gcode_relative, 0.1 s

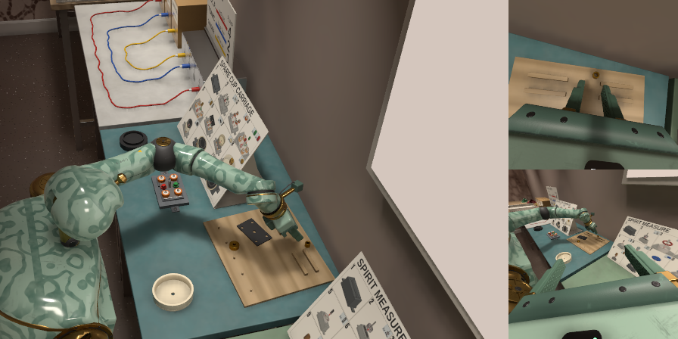R 262 -313 325, 68 70 -22, 73 -64 24, 110. L 719 137 71, 57 -3 -82, -3 -100 1, 32. Base. Camera 87 -950 1347, 31 69 -65, 94 -34 8

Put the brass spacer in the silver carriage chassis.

T2 G91 G1 X1.8 Y-1.4 Z0.6
